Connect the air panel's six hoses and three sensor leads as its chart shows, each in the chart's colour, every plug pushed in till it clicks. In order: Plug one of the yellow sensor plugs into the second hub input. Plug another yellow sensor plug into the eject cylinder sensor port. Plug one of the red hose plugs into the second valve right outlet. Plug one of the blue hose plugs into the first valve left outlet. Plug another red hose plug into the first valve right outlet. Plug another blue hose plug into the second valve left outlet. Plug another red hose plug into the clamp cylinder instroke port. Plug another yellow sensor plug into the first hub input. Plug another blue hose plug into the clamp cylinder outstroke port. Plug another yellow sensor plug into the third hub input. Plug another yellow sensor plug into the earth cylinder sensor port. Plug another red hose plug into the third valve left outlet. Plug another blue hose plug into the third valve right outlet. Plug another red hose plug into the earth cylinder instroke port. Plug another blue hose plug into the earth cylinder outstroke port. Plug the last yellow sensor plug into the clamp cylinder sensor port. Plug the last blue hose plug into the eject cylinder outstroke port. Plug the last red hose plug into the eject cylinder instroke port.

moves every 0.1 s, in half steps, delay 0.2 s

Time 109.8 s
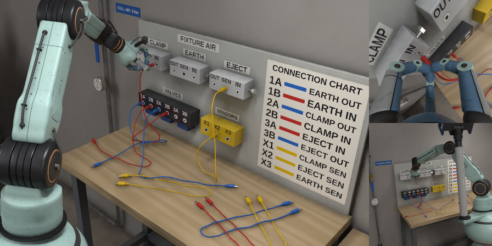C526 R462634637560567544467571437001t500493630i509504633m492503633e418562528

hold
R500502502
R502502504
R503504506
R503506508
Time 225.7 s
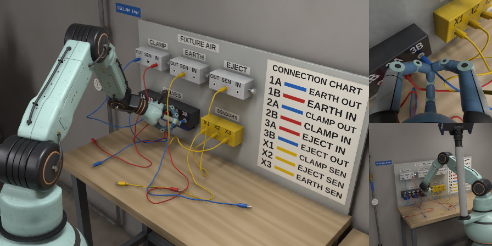C526 R492683615582553523488554417001t500493631i510504633m493504633e430584544

R516498516500500500500
R516500516
R516498516
R516498514
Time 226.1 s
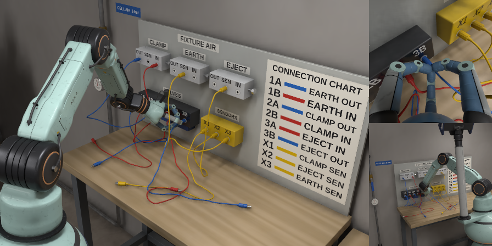C526 R493683616581553523488554416001t500494630i510506633m494506633e431585545

R516498514
R514498512
R507498505
R501498496
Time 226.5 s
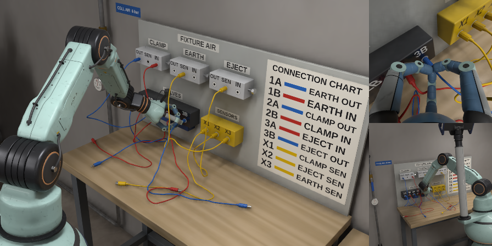C526 R493682617581553523488554416002t500496630i510507633m493507633e431585545

R497500492
R493500491
hold
R498498496
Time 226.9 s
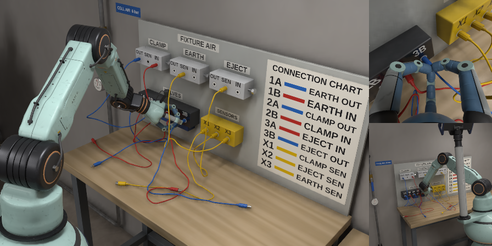C526 R492683616582553523488554417001t500493631i510504633m493504634e430584545

Rt500505497
Rm511494491
hold
Rt500501499i493499495m506497494
Rt500494500i500503498m497502497
Rt500489502i505505500m491505499
Ri507506500m491506499
Rt500494501m491506501
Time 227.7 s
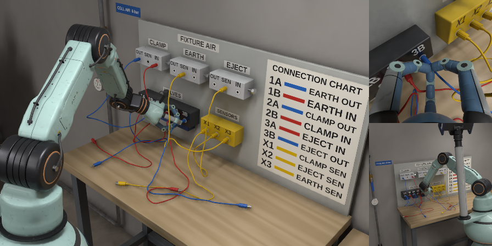C526 R492683615582553523488554417003t500490631i510505632m492504632e430584544

Ri503502500m493505501
hold
R494498497
R468484486
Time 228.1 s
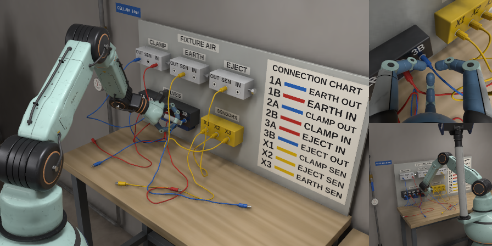C526 R492682615582553523488554417022t500482632i516509632m482511632e430584544

R440470473498498502500
R422466456493492505500m500499500
R414468441485484508500m502498500
R407472433479478513500m503498500
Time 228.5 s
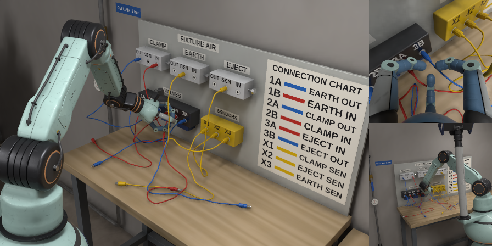C526 R483678611581554524489553416023t500482632i516509632m481511633e425576540

R404476430478472515500
R402480428476468517500
R402484428476462519500
R401488432477458523500
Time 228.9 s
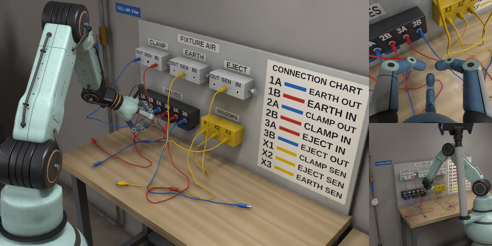C526 R463673597571564530502540408021t500482632i516509632m483510633e418560525

R401494434475452527500
R404502440478448531500
R409510449484450532500
R417520462491456537500
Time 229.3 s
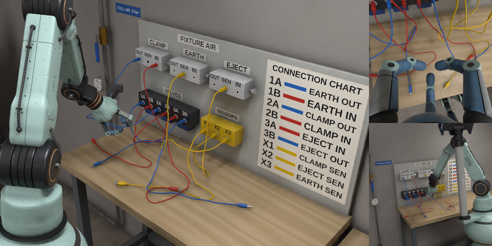C526 R438671581543582538531526409021t500482632i516509632m484509633e416549507

R426530477495462543500
R440542502500474548500
R451552524505484552500
R468562550508490547500
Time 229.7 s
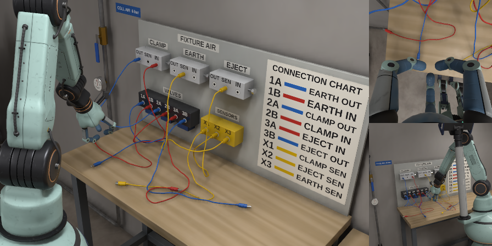C526 R422676576511590542546532417021t500482632i516509632m484509633e418547503

R483568571510490543500
R500566591515490534500
R511560601517488524500
R513552601518490514500
